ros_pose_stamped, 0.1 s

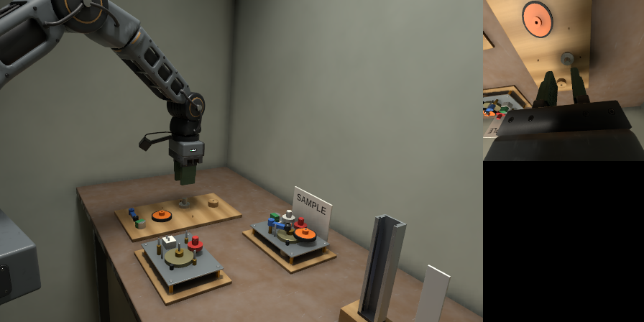R 585 43 96, -1 0 -100, 27 96 0, 26. Base. Camera 22 -636 422, 72 62 -30, 67 -74 6
pose: {position: {x: 0.5851, y: 0.0434, z: 0.0964}, orientation: {x: -0.134, y: -0.991, z: 0.001, w: 0.003}}
gripper: {position: 0.0259}
base: {forward: 0.0000, left: 0.0000, turn_left: 0.000}

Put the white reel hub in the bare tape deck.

pose: {position: {x: 0.5897, y: 0.0500, z: 0.0743}, orientation: {x: -0.134, y: -0.991, z: -0.001, w: 0.001}}
gripper: {position: 0.0299}
base: {forward: 0.0001, left: 0.0000, turn_left: 0.000}
